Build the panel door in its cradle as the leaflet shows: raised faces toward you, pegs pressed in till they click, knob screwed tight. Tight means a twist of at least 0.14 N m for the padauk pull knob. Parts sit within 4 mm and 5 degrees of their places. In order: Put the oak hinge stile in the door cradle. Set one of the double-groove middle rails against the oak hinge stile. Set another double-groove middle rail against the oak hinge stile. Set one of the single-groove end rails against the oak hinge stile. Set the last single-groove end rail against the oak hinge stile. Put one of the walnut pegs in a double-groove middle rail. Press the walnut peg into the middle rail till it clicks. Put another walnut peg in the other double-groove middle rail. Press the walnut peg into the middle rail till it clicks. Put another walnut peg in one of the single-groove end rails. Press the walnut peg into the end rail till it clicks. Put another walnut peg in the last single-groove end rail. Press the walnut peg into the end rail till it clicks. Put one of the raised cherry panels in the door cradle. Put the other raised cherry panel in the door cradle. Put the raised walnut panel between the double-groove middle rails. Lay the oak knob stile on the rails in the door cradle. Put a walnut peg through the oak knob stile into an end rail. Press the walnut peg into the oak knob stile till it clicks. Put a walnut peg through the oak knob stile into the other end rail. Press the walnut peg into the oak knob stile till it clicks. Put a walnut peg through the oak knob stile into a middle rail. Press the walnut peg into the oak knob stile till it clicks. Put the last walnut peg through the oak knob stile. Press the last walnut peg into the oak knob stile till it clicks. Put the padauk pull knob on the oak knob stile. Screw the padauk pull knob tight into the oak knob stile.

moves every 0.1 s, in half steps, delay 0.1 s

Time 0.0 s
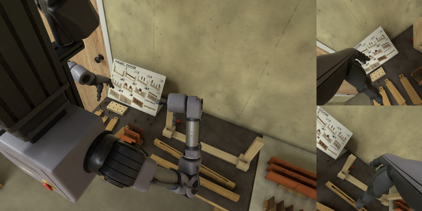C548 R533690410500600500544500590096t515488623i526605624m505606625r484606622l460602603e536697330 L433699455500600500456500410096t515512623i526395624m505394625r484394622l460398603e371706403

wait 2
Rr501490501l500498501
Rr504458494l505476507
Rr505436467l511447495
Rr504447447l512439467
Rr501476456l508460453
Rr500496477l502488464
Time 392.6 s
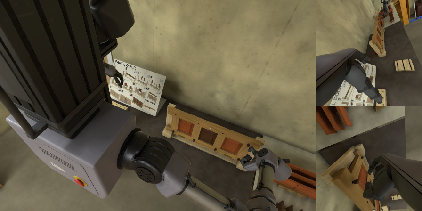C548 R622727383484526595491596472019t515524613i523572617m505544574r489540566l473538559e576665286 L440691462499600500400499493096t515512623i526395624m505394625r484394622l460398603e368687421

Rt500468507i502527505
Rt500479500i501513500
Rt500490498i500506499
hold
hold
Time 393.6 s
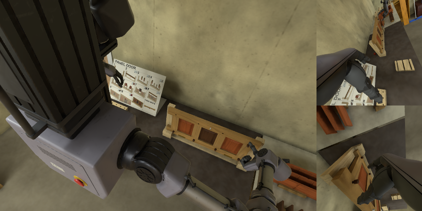C548 R622727383484526595491596472058t515496625i525596627m505544574r489540566l473538559e576665286 L440691462499600500400499493096t515512623i526395624m505394625r484394622l460398603e368687421

Rt500505500i500504498
Rt500506500
hold
Rt500505500i501509498
Rt500505500
Rt500505500
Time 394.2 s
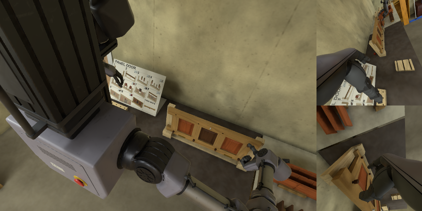C548 R622727383484526595491596472050t515506624i525597627m505544574r489540566l473538559e576665286 L440691462499600500400499493096t515512623i526395624m505394625r484394622l460398603e368687421

Rt500504500
Rt500504500
Rt500504500
hold
Rt500503500
hold
Rt500502500
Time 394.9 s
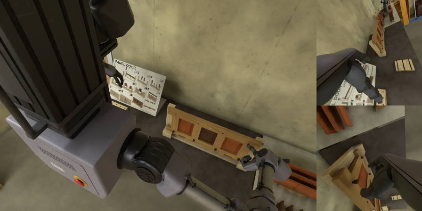C548 R622727383484526595491596472043t515515624i525601626m505544574r489540566l473538559e576665286 L440691462499600500400499493096t515512623i526395624m505394625r484394622l460398603e368687421

Rt500502500
hold
hold
Rt500501500
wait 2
Rt500499500i500499500
Rt500505499i500493502m500500498r500500498l500500499
Rt500499500i500499500m500500499r500500501l500500501
Rt499501500i500501499m500500501r500500501
Rt499500500i500503498m500500501r500500501l500500501
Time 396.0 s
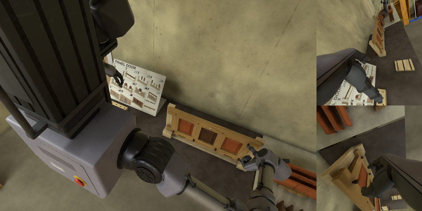C548 R622727383484526595491596472037t515518624i525595627m505544573r489540565l473538559e576665286 L440691462499600500400499493096t515512623i526395624m505394625r484394622l460398603e368687421

Rt500501500
Ri500504498
hold
Ri501509498
hold
Rt500501500
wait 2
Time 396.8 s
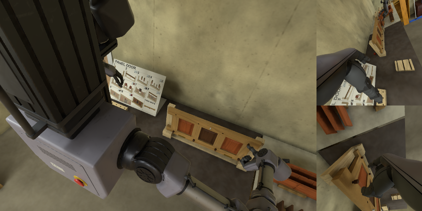C548 R622727383484526595491596472040t515518624i525601626m505544574r489540566l473538560e576665286 L440691462499600500400499493096t515512623i526395624m505394625r484394622l460398603e368687421

Rt500499500i500498500l500500499
Rt500506499i499491502m500500498r500500498l500500498
Rt500498500i500500499m500499500r500500499l500500499
Rt500499500i500503498m500500501r500500501
Rt500498501i501506498m500500501r500500501l500500501
hold
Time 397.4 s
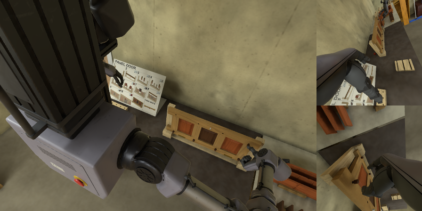C548 R622727383484526595491596472035t515519624i525594628m505543574r489540565l473538559e576665286 L440691462499600500400499493096t515512623i526395624m505394625r484394622l460398603e368687421

hold
Rt500502500i501504498
Rt500501500i501509498
hold
Rt500501500
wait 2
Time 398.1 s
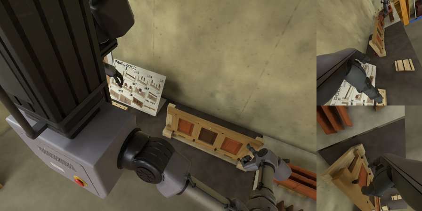C548 R622727383484526595491596472038t515520625i525601626m505543574r489540566l473538559e576665286 L440691462499600500400499493096t515512623i526395624m505394625r484394622l460398603e368687421

R504500504t500501500
R509498513t499500500
R509498517t500499500
R505500512t500498500i500498501
R505500510t501505498i500491502m500500498r500500498l500500498
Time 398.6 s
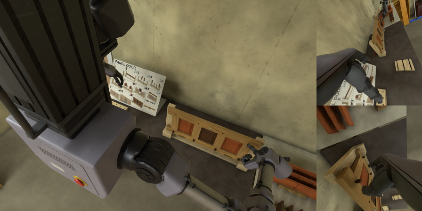C548 R623727385484526595491596472037t515520625i525601626m505543574r489540566l473538559e576669289 L440691462499600500400499493096t515512623i526395624m505394625r484394622l460398603e368687421

R505500510t500498500i500499500m500501500r500500501l500500501
R505500512t500499500i500499499m500500501r500500501l500500501
R505500510t499498501i500501499m500500501r500500501l500500501
R505500512t500499500i500498499
R505500512i500496500
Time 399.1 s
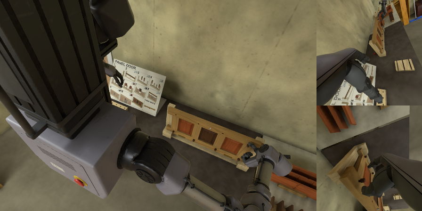C548 R625727388484526595491596472036t515520625i525597626m505544575r489540566l473538560e575673294 L440691462499600500400499493096t515512623i526395624m505394625r484394622l460398603e368687421

R505500512t500501500
R505500510t500499500i500496500
R505500512i500496500
R505500514t501500500i500496500
R503500514i499496500
